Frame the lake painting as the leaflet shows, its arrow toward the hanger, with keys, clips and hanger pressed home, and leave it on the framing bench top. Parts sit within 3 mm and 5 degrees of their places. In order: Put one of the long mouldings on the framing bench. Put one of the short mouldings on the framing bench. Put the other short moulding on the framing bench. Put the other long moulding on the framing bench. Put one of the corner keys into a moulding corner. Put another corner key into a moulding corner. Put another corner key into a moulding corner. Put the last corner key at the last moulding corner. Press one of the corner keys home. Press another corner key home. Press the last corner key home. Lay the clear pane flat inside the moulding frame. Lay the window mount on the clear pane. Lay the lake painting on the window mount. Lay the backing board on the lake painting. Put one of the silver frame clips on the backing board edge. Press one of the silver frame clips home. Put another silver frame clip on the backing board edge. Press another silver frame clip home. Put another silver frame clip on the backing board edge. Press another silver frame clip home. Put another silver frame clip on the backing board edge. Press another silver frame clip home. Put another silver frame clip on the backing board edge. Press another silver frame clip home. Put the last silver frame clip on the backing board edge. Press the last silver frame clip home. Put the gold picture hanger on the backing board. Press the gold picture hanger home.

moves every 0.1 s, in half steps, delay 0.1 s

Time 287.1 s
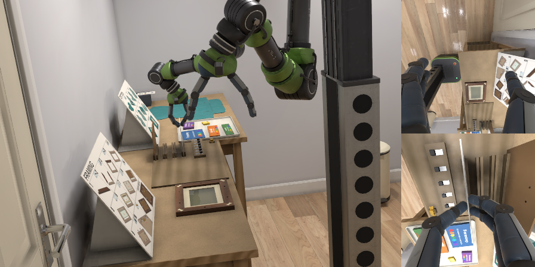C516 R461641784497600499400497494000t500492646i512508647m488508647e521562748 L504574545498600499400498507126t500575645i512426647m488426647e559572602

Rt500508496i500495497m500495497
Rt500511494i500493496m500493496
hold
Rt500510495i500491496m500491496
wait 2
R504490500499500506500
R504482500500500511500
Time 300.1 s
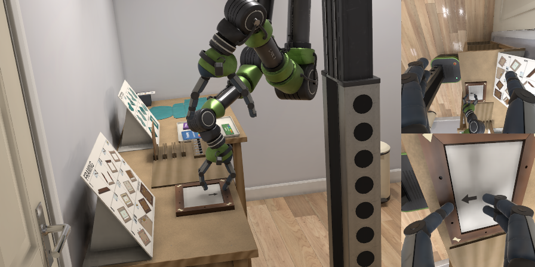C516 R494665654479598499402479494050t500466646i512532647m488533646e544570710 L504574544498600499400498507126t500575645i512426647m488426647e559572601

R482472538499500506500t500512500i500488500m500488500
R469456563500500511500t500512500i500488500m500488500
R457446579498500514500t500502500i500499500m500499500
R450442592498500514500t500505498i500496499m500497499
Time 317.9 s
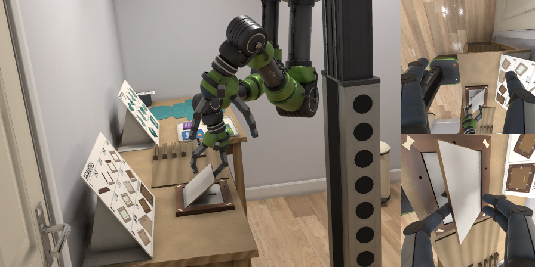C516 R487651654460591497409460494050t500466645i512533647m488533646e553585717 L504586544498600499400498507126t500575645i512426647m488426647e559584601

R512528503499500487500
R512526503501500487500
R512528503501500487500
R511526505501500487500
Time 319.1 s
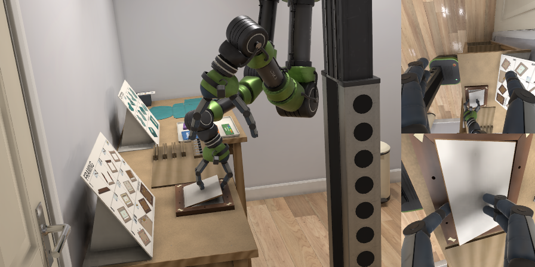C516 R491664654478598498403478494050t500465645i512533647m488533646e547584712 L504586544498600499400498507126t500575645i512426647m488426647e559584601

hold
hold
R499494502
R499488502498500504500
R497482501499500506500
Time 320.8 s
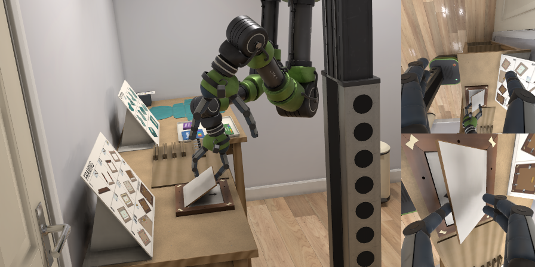C516 R488653654462592497408462495050t500465645i512533647m488533646e552585717 L504586544498600499400498507126t500575645i512426647m488426647e559584601

R488476502499500513500
R488476502499500513500
R487476501499500513500
R485478500500500511500
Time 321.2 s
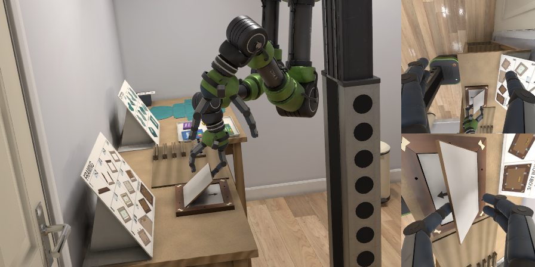C516 R485648654455589497411455495050t500466645i512533647m488533646e554585718 L504586544498600499400498507126t500575645i512426647m488426647e559584601

R483478499499500508500
R482480501
R480482500
R482484501
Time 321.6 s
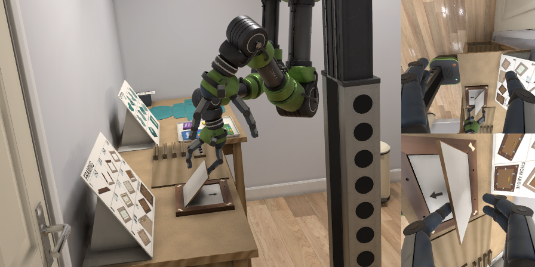C516 R482645654451587496413451495050t500466645i512533647m488533646e553585718 L504586544498600499400498507126t500575645i512426647m488426647e559584601

R485486500
R489490500
R491494501
hold
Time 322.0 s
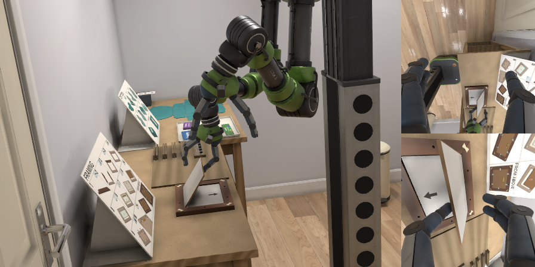C516 R479643653451587496413451495050t500466645i512533647m488533646e552585717 L504586544498600499400498507126t500575645i512426647m488426647e559584601

R499498502
hold
hold
Rt500505500i500495500m500495500
hold
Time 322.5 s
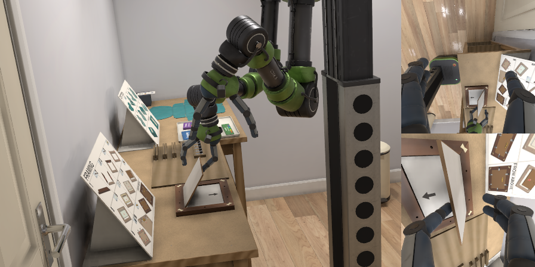C516 R479643653451587496413451495050t500466645i512533647m488533646e551585716 L504586544498600499400498507126t500575645i512426647m488426647e559584601

Rt500505500i500494500m500495500
Rt500505500i500494500m500495500
Rt500505500i500494500m500495500
Rt500505500i500494500m500495500
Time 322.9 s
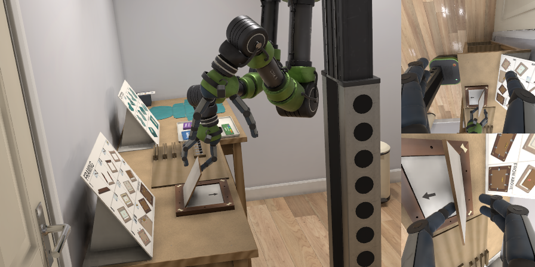C516 R479643653451587496413451495037t500472645i512526647m488527646e551585716 L504586544498600499400498507126t500575645i512426647m488426647e559584601

Rt500505500i500494500m500495500
Rt500505500i500494500m500495500
Rt500505500i500494500m500495500
Rt500505500i500494500m500495500
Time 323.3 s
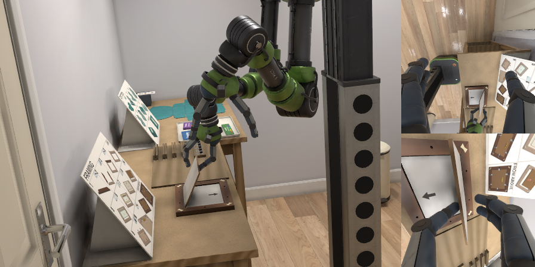C516 R479643653451587496413451495024t500478646i512519647m488521646e551585716 L504586544498600499400498507126t500575645i512426647m488426647e559584601

Rt500505500i500494500m500495500
Rt500505500i500494500m500495500
Rt500505500i500494500m500495500
Rt500505500i500494500m500495500
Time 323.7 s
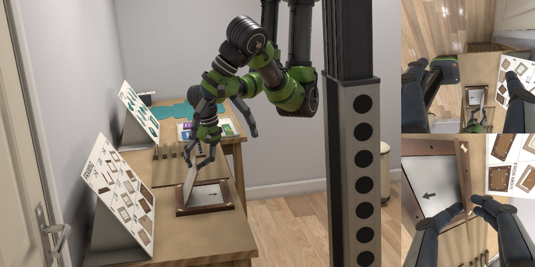C516 R479643653451587496413451495012t500484646i512512647m488515646e551585716 L504586544498600499400498507126t500575645i512426647m488426647e559584601

Rt500505500i500494499m500495500
Rt500505500i500495499m500495500
Rt500501500i500499500m500495500
Rm500495500
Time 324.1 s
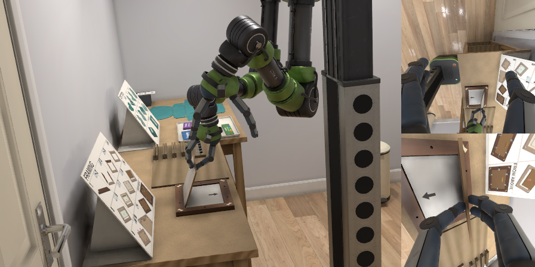C516 R479643653451587496413451495003t500488646i512507647m488509647e551585716 L504586544498600499400498507126t500575645i512426647m488426647e559584601

Rt500503499i500498499m500499500
Rt500508497i500494497m500497498
Rt500513494i500490495m500494496
Rt500515493i500488495m500490495
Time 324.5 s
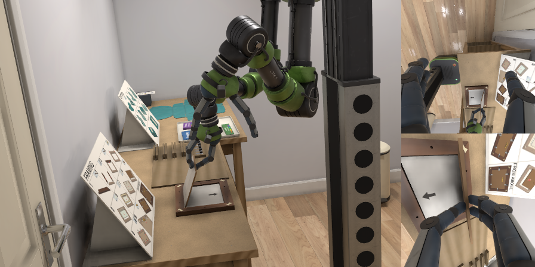C516 R479643653451587496413451495001t500489646i512507647m488507646e551585716 L504586544498600499400498507126t500575645i512426647m488426647e559584601

hold
Rt500513494
Ri500488495
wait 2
R501494503 L501494503
R501480503e500482500 L501480503e500482500
R501462503e500464500 L501462503e500464500
R502450501e500448500 L503450503e501450503
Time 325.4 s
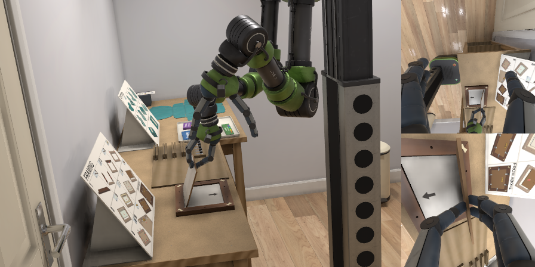C516 R479641653451587496413451495000t500490645i512506647m488507646e551583717 L504585544498600499400498507126t500575645i512426647m488426647e559582601

R504452502e500450500 L503452503e501450503
R504466502e500464500 L503466503e502464501
hold
hold
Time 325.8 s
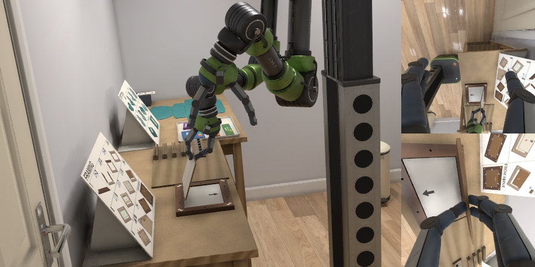C516 R479634653451587496413451495000t500490645i512506647m488507646e552576716 L504578544498600499400498507126t500575645i512426647m488426647e559575602

hold
hold
R501496503500494500500
R503498503500486500500
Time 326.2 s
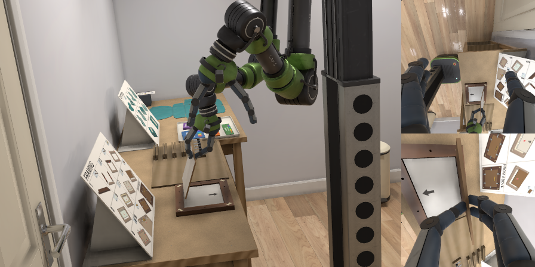C516 R479634653451587496413451495000t500490645i512506647m488507646e551576716 L504578544498600499400498507126t500575645i512426647m488426647e559575602

R503498503501476498500
R503498503501468498500
R502498505501464498500
R502498505501462498500
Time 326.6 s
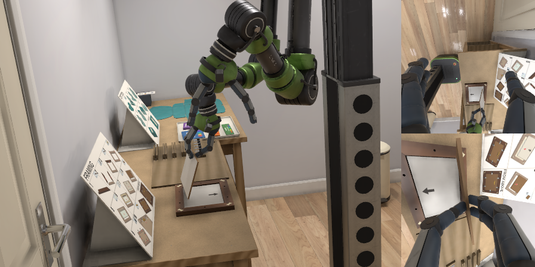C516 R479634653453588490414452483000t500490645i512506647m488507646e552576717 L504578544498600499400498507126t500575645i512426647m488426647e559575602

R504498506503462499500
R505498504503462497500
R505498504503462497500 L504498502
R503496503502462496500
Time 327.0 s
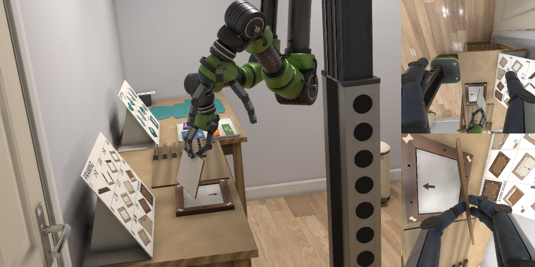C516 R479634653457588481419453464000t500490645i512506647m488507646e552576718 L504578544498600499400498507126t500575645i512426647m488426647e559575602

R503496503502462496500
R500496504501462498500
R501498503503462499500
R503498503503462497500
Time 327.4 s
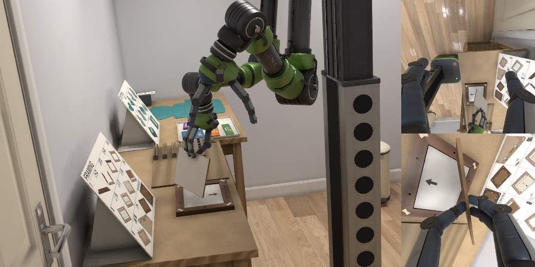C516 R479634653463589474427455449000t500490645i512506647m488507646e551576718 L504578544498600499400498507126t500575645i512426647m488426647e559575602

R503498503503462497500
R503498503503462497500
R501498503503462497500
R501498503505462498500
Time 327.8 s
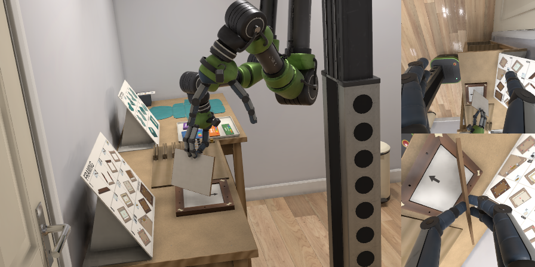C516 R480634653471590468439457433000t500490645i512506647m488507646e551576717 L504578544498600499400498507126t500575645i512426647m488426647e559575602

R501498503505462498500
R501498503505462498500
R501498503508462497500
R501498503508462497500
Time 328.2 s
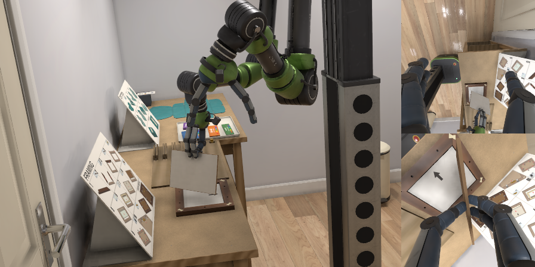C516 R480634653479591465455460421000t500490645i512506647m488507646e549576716 L504578544498600499400498507126t500575645i512426647m488426647e559575602

R504498502510462498500
R502498501510462498500
R502498501512462498500
R502498501512464498500t500512495i500488494
